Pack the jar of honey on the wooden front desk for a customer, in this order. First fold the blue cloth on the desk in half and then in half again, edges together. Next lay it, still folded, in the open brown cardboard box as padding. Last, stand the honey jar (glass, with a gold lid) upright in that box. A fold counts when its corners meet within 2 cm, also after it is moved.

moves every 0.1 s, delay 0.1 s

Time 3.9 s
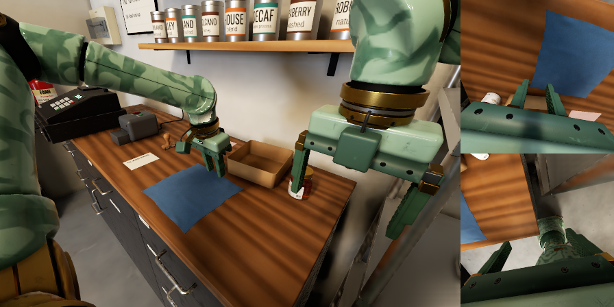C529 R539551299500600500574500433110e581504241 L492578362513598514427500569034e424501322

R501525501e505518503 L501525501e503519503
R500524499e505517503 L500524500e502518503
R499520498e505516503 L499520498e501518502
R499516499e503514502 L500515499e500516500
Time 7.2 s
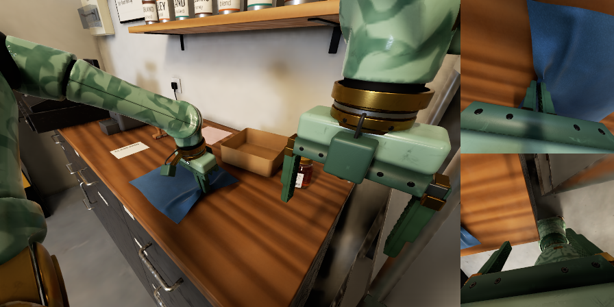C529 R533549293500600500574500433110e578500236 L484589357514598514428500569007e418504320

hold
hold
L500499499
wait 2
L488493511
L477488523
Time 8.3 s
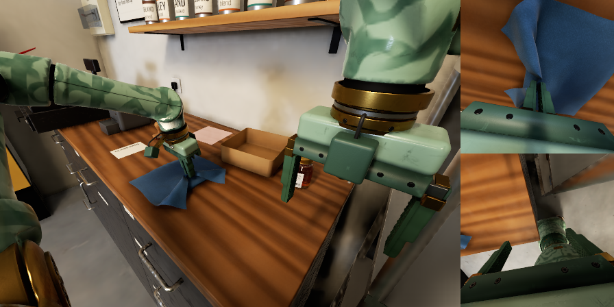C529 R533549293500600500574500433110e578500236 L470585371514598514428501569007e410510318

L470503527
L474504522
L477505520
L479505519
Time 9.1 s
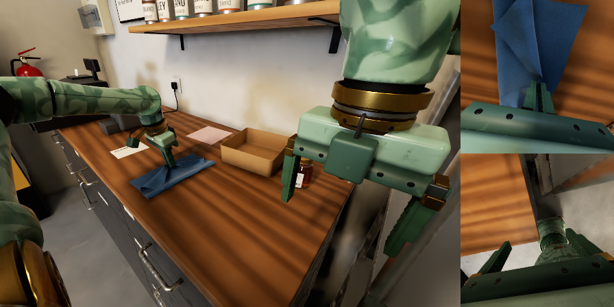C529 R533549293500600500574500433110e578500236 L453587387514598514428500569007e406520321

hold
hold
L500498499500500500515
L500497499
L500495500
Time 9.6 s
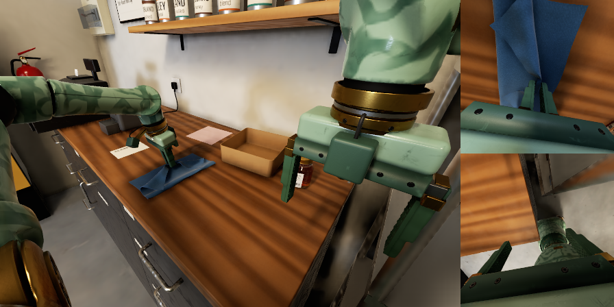C529 R533549293500600500574500433110e578500236 L453587387514598514428500569022e406520320

L500492500500501500478
L501486498500506502500
L502480497500513504500
L503485497500521506500
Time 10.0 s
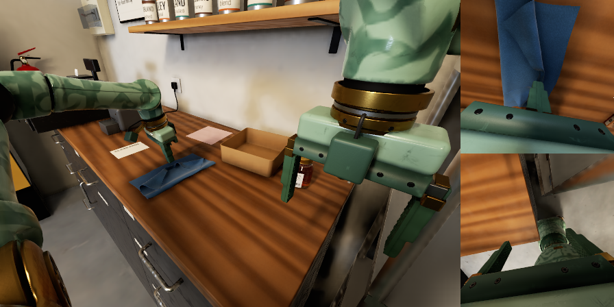C529 R533549293500600500574500433110e579500236 L453582387513598513433499574000e406518320

L502493498500528508500
L502498498499531508500
L502498497499531508500
L502498497500531509500
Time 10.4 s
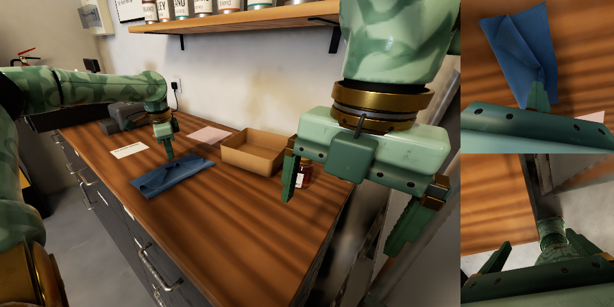C529 R533549293500600500574500433110e578500236 L454579386506599509470493595000e409517322

L502498497500531509500
L503498497500531509500
L503498497500531509500
L502498497500531508500
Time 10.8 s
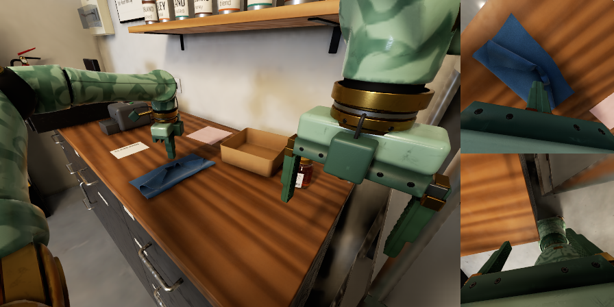C529 R533549293500600500574500433110e578500236 L456579385496600509518492598000e412517324

L502498497499531508500
L502498497499531509500
L503498497500529508500
L503498497500517505500
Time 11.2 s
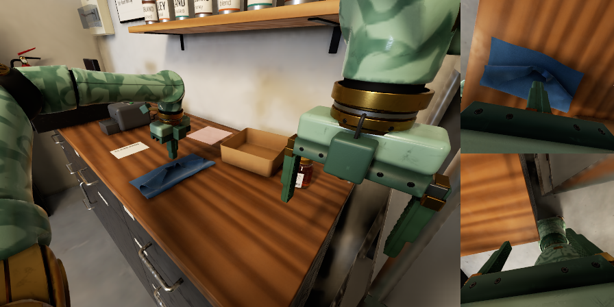C529 R533549293500600500574500433110e578500236 L457578384487598512561499579000e414518325

L502499497
L501499498500501500500
hold
hold
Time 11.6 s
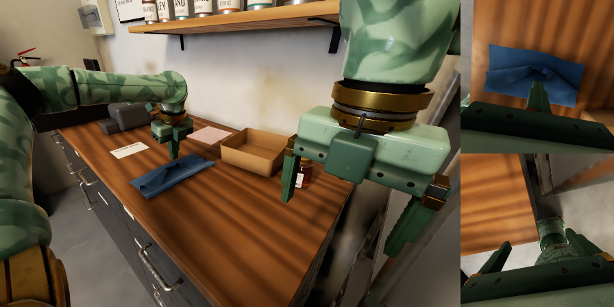C529 R533549293500600500574500433110e578500236 L457578383486598513569500572000e414518325

L502510497
L504521494
L505524494
L504522495
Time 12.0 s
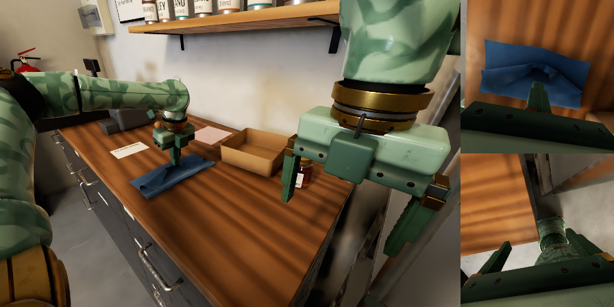C529 R533549293500600500574500433110e578500236 L459584382485598513569501572000e413519326

L501518497
L498513500500500500530
L495507504
L492502507501500500540
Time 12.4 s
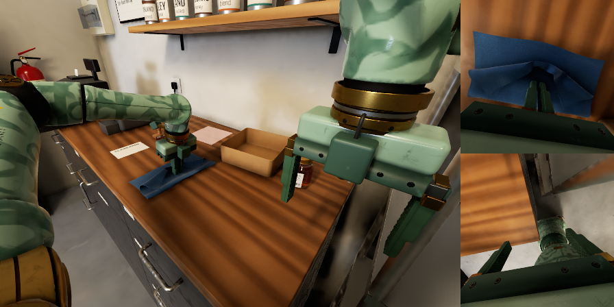C529 R533549293500600500574500433110e578500236 L459591381485598513569501572021e414522327

L492499507501500500540
L493500506500500500540
L494500505500500500540
L494499504
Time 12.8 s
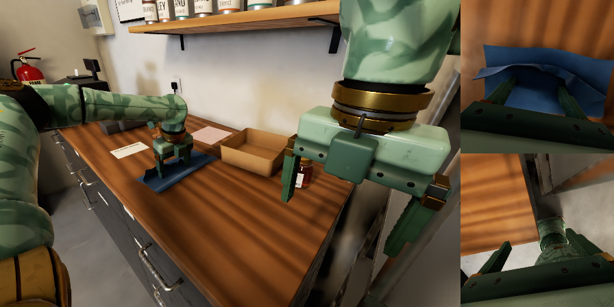C529 R533549293500600500574500433110e578500236 L456591384486598514569500572099e413524327

L495498504
L496498504
L497498502
hold
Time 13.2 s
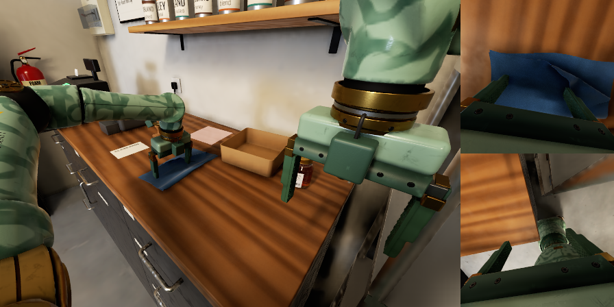C529 R533549293500600500574500433110e578500236 L454591386486598514569500572110e412524327

hold
hold
L504493501499491498460
L507488503499482495460
L510490506499476493460
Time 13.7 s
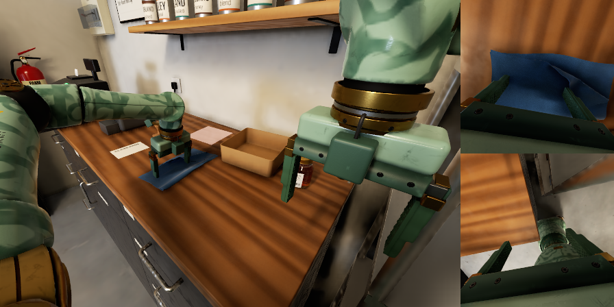C529 R533549293500600500574500433110e579500236 L454590387486598512565500576093e413523327

L511495509499471492460
L512497511498469492460
L511498511498471492500
L507498506500482495500
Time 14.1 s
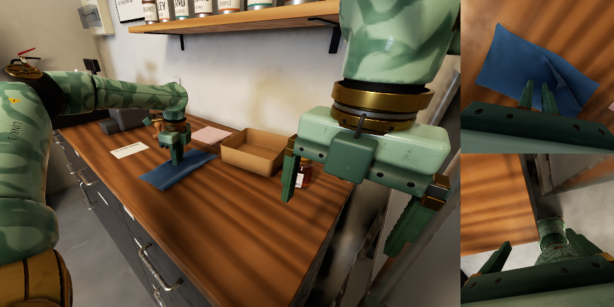C529 R533549293500600500574500433110e578500236 L459587390494600505529497596013e421518330

hold
L499499499500499500500
hold
L500500500
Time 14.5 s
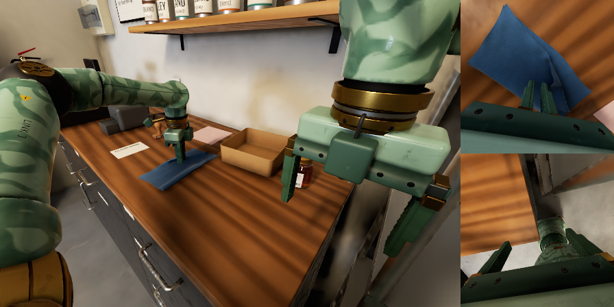C529 R533549293500600500574500433110e579500236 L461587392497600504512496599013e423518331

hold
L500500499
L499507499
L499513500
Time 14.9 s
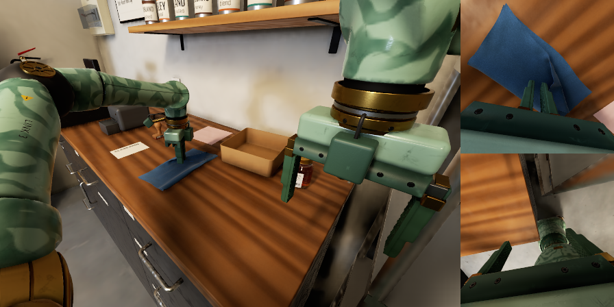C529 R533549293500600500574500433110e578500236 L461587392497600504512496599013e423518331

L500512500
L500507499
L500503499
hold
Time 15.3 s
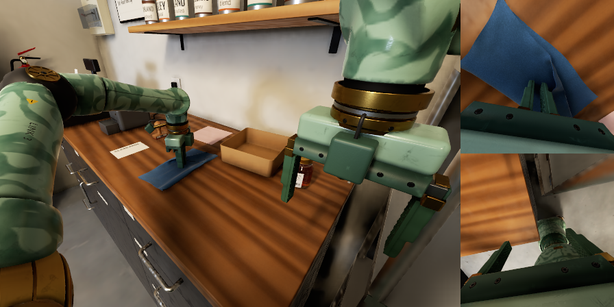C529 R533549293500600500574500433110e578500236 L461592392497600504512496599013e423519331

hold
L500501503500500500515
L500502506500500500533
L501502509
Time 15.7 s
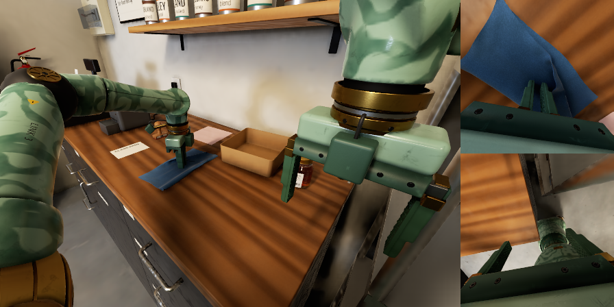C529 R533549293500600500574500433110e578500237 L461592393497600504512496599014e424520332

L501502510500500500524
L500502511
L500502511501500500522
L500502513
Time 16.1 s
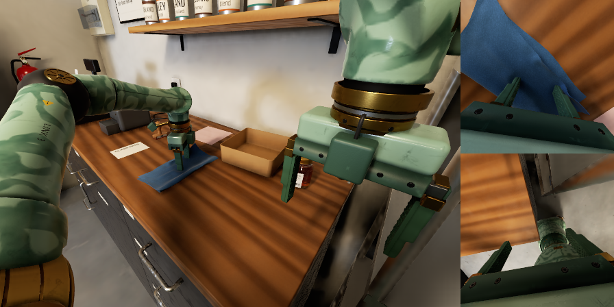C529 R533549293500600500574500433110e578501237 L461592397498600503512497599066e428521334

L501502513501500500522
L501501513
L501501512
L501500508
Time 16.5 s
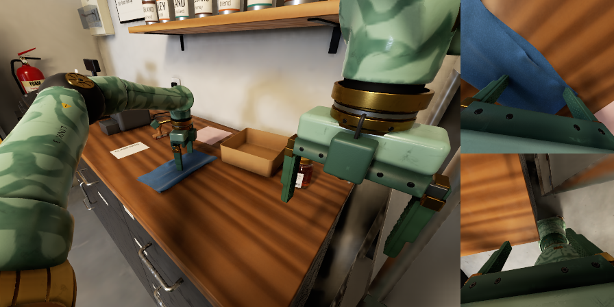C529 R533549293500600500574500433110e578500237 L462592402498600503512497599110e433522336

L500498503
L500486502
L500474501
L500479499e497496498
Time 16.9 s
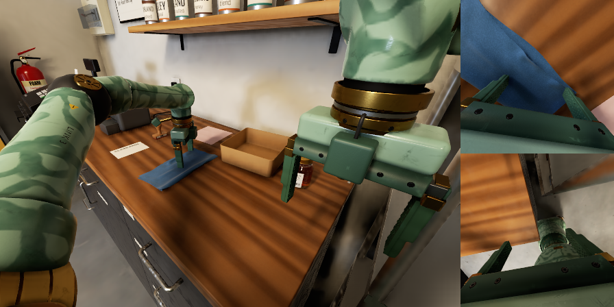C529 R533549293500600500574500433110e578500236 L462589404498600504512497599110e435522336

hold
hold
hold
L489495485500507503460
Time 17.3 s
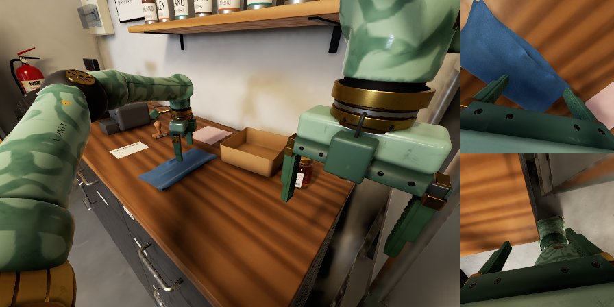C529 R533549293500600500574500433110e578500236 L462584404498600504512496599110e434521336

L479492471500514505460
L475491465501517505460
L475492465500517505470
L476492465500517506500
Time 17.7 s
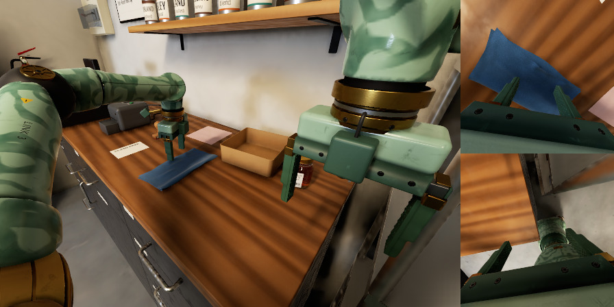C529 R533549293500600500574500433110e578500236 L455581394493600506529496596069e420519330

L477493467500516506500
L481494472500513505500e469530486
L485495478499510504500e479537493
L490496483499510504500e486524493
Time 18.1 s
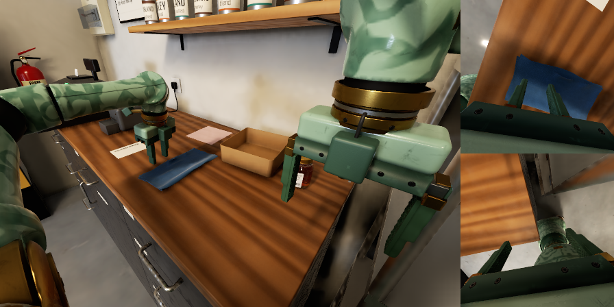C529 R533549293500600500574500433110e579500236 L445578381487599510550497587040e403529322

L491496484500509504500e489492487
L491497488e492480487
L493498493
L497500497
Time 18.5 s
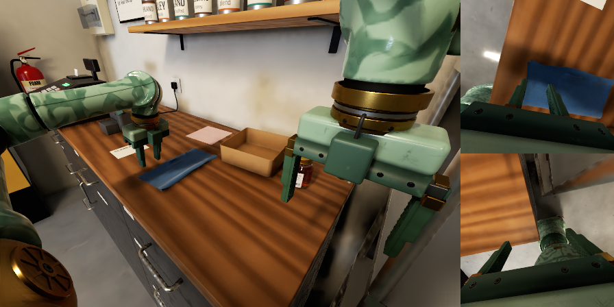C529 R533549293500600500574500433110e578500236 L440577375484598513559499580040e398531318

hold
hold
hold
L500511497501500498500
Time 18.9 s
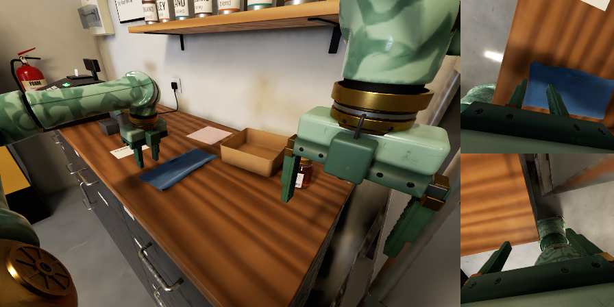C529 R533549293500600500574500433110e578500236 L440577374484598512559500581040e398530317

L500524495503500497500
L500527495504501497500
L499525495504501498500
L499520497502500499500
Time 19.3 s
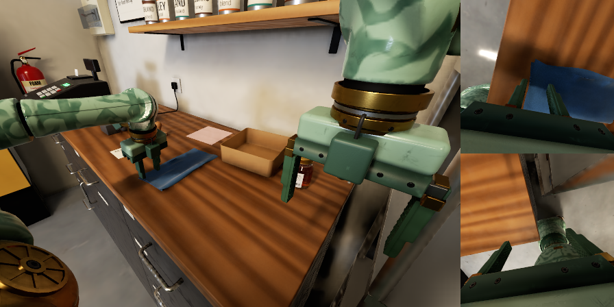C529 R533549293500600500574500433110e579500236 L440587373487598516560494580040e395530314

L500515498500500499460
L500509499500500500500
L501504500
L501505501
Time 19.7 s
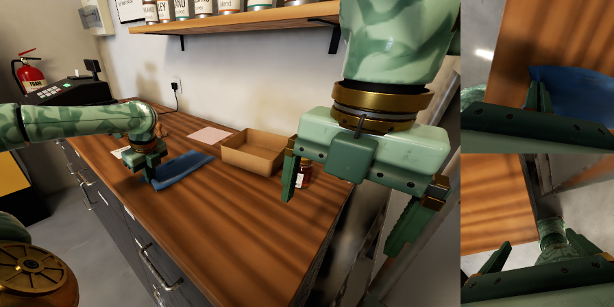C529 R533549293500600501574500433110e579501237 L440592372488598518559493580003e394530313

L500506501
L500505500
L501503501499500500500
L503496502496500502500
L504488503494500504500
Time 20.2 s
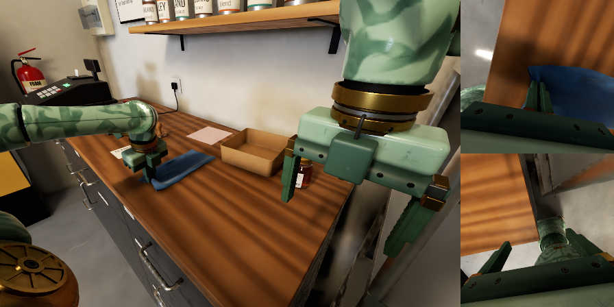C529 R533549293500600500574500433110e579501237 L440592372488598517560494580003e394530313

L503489502496500503500
L501495500
hold
hold
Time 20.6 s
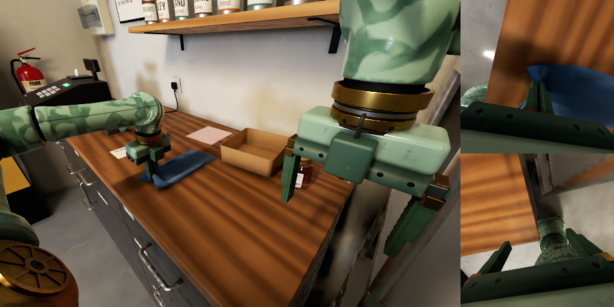C529 R533549293500600500574500433110e578500236 L441588373484598512560500580003e397535317

L505486507501500500500
L509473513502500499500
L510474515502499498500e518548521
L510479516e525548523
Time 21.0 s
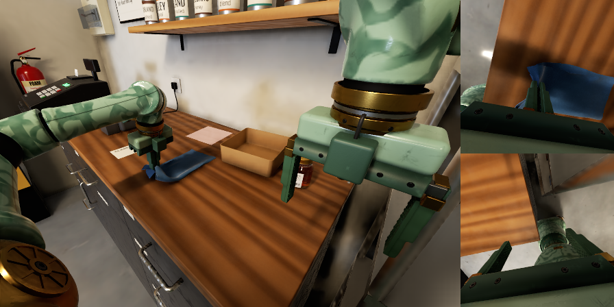C529 R533549293500600500574500433110e578500236 L443581377486598513559498580003e399540320

L512481518502500500500e527526521
L518481522503501499500e530510521
L524482529504501498500e534502522
L527490535504500499500e539501522
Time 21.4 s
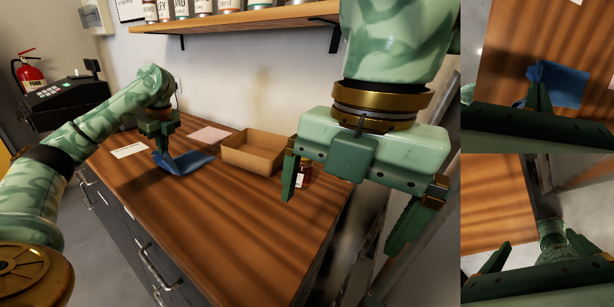C529 R533549293500600500574500433110e578500237 L450573386488598516559494580003e410553330

L528502536503500499500e541506519
L526511532503500498500e536510514
L520516526e528510509
L516518521503500499500e519508505
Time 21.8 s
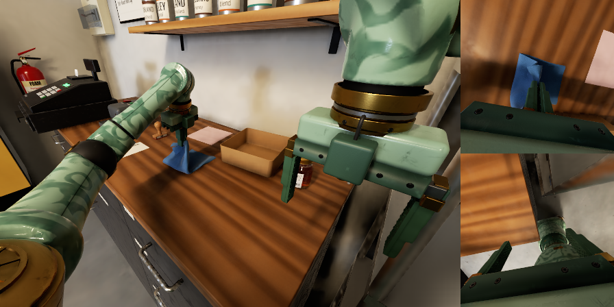C529 R533550293500600500574500433110e578500236 L461575400490598519559490580003e428555338

L514520518e516508503
L513521517502500499500
L513521517502500499500
L509516513
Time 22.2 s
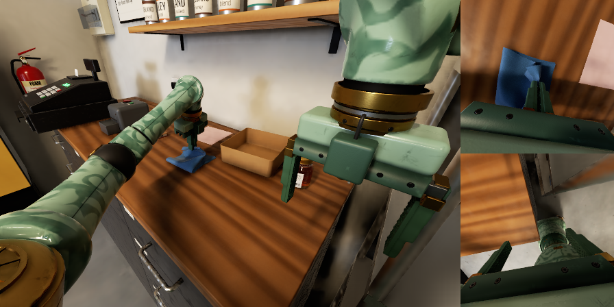C529 R533549293500600500574500433110e578500236 L467583409491597521559488580003e437558340

L504509506
L501503502
hold
hold
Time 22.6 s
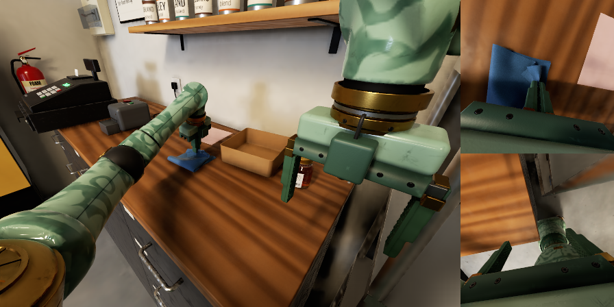C529 R533549293500600500574500433110e579500236 L469587412492597522559487580003e441560341

hold
L499498498
L495486493
L490475487
L486472480
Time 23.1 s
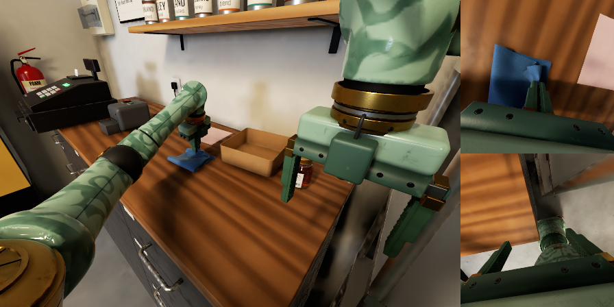C529 R533550293500600500574500433110e578500236 L468585410492597522559487580003e439559340

L483474476
L480480474e462483489
L479487472e461486486
L479495472499500499500e463491484
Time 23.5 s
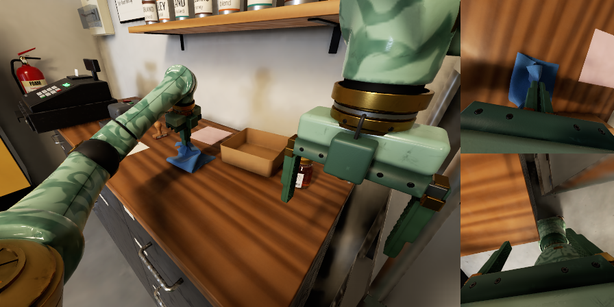C529 R533550293500600500574500433110e578501236 L462574401491597523559486580003e426554338

L482501476
L489502485
hold
hold
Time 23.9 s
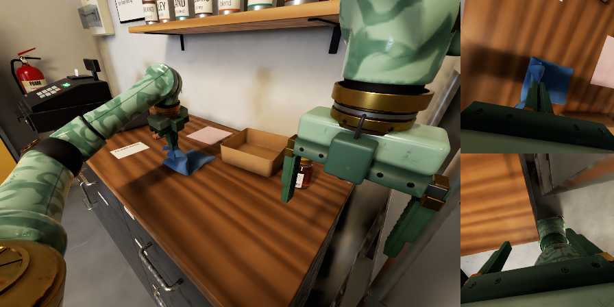C529 R533549293500600500574500433110e579501236 L454573391492597523559486580003e414551332

hold
hold
hold
hold
hold
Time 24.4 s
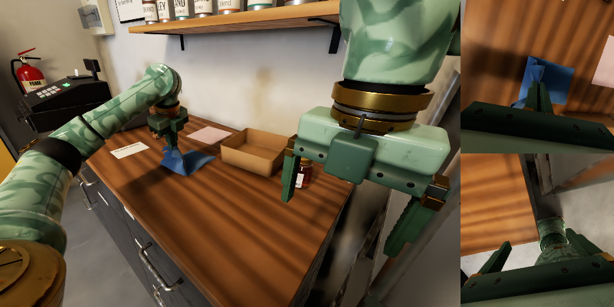C529 R533549293500600500574500433110e578500236 L454573391492597522559487580003e413550332

hold
L508500511
L517501523
L521507528
L520512526
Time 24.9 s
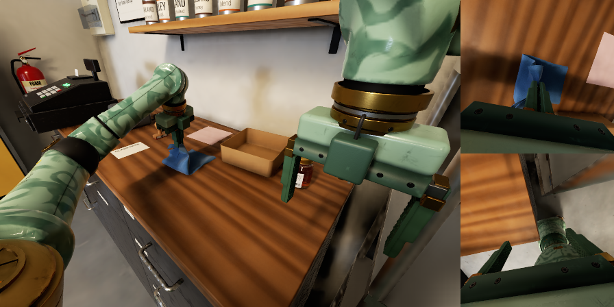C529 R533550293500600500574500433110e578500236 L459574398492597521559487580003e420552335

L516516520
L513520516
L510522513
L507521510
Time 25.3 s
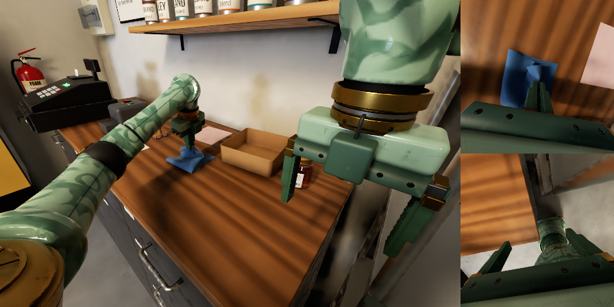C529 R533549293500600500574500433110e578500236 L466582406492597522559487580003e432556339

L504513506
L502506502
hold
hold
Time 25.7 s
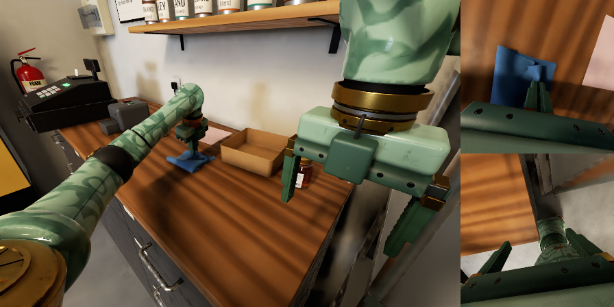C529 R533549293500600500574500433110e578500236 L467587409492597522559486580003e435559340

L500499500
hold
L500499500500500500517
L501500501
L503500503500500500517
